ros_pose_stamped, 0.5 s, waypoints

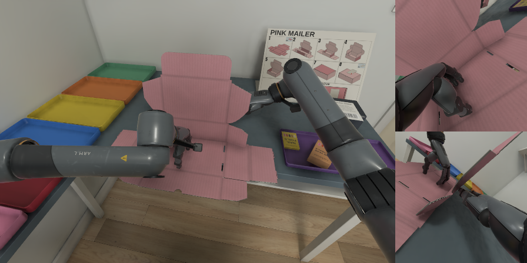R 685 -63 826, 2 26 -97, 6 96 26, 31, tips 65 100 74, 33 142 96, 6 153 102, -22 145 97. L 516 120 799, 1 0 -100, -100 4 -1, 59, tips 17 -9 124, 27 -84 125, 6 -86 125, -16 -84 121. Base. Head 9 41. Camera 131 12 1243, 74 11 -66, 15 -99 0
right_pose: {position: {x: 0.6847, y: -0.0630, z: 0.8256}, orientation: {x: 0.031, y: 0.991, z: 0.129, w: 0.004}}
right_gripper: {position: 0.0312}
right_thumb: {thumb_x: 0.0646, thumb_y: 0.1001, thumb_z: 0.0736}
right_index: {index_x: 0.0333, index_y: 0.1425, index_z: 0.0963}
right_middle: {middle_x: 0.0056, middle_y: 0.1531, middle_z: 0.1016}
right_ring: {ring_x: -0.0219, ring_y: 0.1447, ring_z: 0.0968}
left_pose: {position: {x: 0.5163, y: 0.1200, z: 0.7991}, orientation: {x: -0.692, y: 0.722, z: -0.005, w: 0.004}}
left_gripper: {position: 0.0593}
left_thumb: {thumb_x: 0.0166, thumb_y: -0.0091, thumb_z: 0.1237}
left_index: {index_x: 0.0269, index_y: -0.0840, index_z: 0.1246}
left_middle: {middle_x: 0.0056, middle_y: -0.0859, middle_z: 0.1250}
left_ring: {ring_x: -0.0159, ring_y: -0.0844, ring_z: 0.1211}
base: {forward: 0.0000, left: 0.0000, turn_left: 0.000}
head: {pan: 0.150, tilt: 0.720}

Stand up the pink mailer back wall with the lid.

right_pose: {position: {x: 0.6998, y: -0.0815, z: 0.8164}, orientation: {x: 0.045, y: 0.991, z: 0.130, w: 0.004}}
right_gripper: {position: 0.0286}
right_thumb: {thumb_x: 0.0566, thumb_y: 0.1029, thumb_z: 0.0737}
right_index: {index_x: 0.0335, index_y: 0.1423, index_z: 0.0966}
right_middle: {middle_x: 0.0056, middle_y: 0.1521, middle_z: 0.1017}
right_ring: {ring_x: -0.0219, ring_y: 0.1451, ring_z: 0.0962}
left_pose: {position: {x: 0.5154, y: 0.1210, z: 0.7897}, orientation: {x: -0.692, y: 0.722, z: 0.000, w: -0.002}}
left_gripper: {position: 0.0589}
left_thumb: {thumb_x: 0.0171, thumb_y: -0.0100, thumb_z: 0.1233}
left_index: {index_x: 0.0271, index_y: -0.0846, index_z: 0.1247}
left_middle: {middle_x: 0.0056, middle_y: -0.0863, middle_z: 0.1260}
left_ring: {ring_x: -0.0160, ring_y: -0.0847, ring_z: 0.1210}
head: {pan: 0.151, tilt: 0.720}
